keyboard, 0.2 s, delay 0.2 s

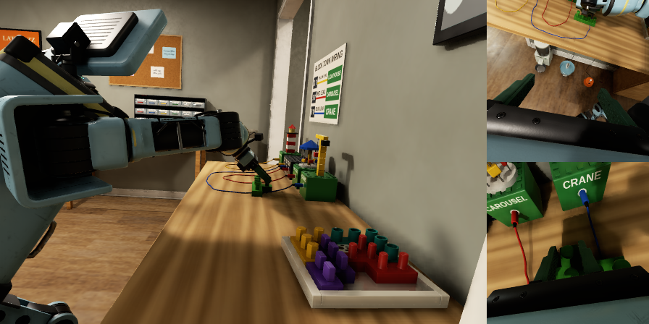R 99 225 1052, 73 69 -3, -3 0 -100, 36. L -489 5 1056, 72 69 6, 9 0 -100, 110. Base. Camera 269, 1 16 99, 100 -6 0

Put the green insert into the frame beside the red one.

R> x27
